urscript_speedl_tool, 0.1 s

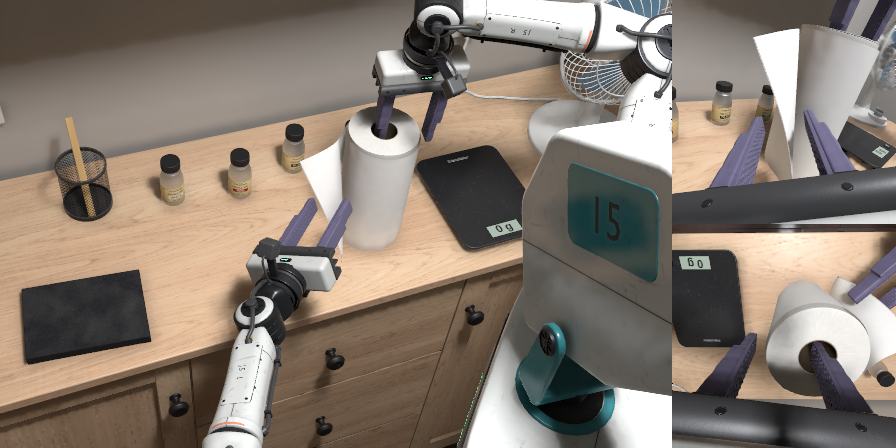R 185 912 972, -3 99 11, -97 0 -23, 68. L 74 1009 893, 36 9 93, 87 -39 -30, 50. Camera 1962, 7 76 65, 100 -9 0

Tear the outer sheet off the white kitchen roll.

speedl(in_tool([0.000, -0.002, 0.003, 0.00, 0.00, 0.00]), a=5) # right
rq_move(195) # right
speedl(in_tool([-0.005, 0.002, -0.007, 0.00, 0.00, 0.00]), a=5) # left
rq_move(234) # left
